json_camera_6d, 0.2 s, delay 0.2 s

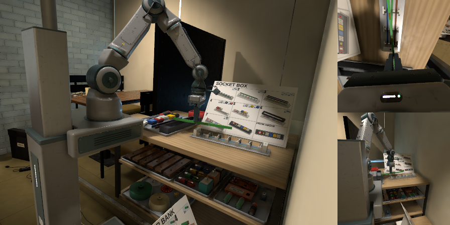R 134 33 940, -5 97 22, -42 18 -89, 4. Base. Camera 323, 5 -97 -22
{"arm": {"position": [0.134, 0.033, 0.940], "rotation": [0.907, 0.138, -0.398, -0.418, 0.181, -0.890], "gripper": 0.004}, "base": [0.000, 0.000, 0.000]}

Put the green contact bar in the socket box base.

{"arm": {"position": [0.200, 0.052, 0.907], "rotation": [0.847, 0.160, -0.507, -0.529, 0.161, -0.833], "gripper": 0.000}, "base": [0.000, 0.000, 0.000]}
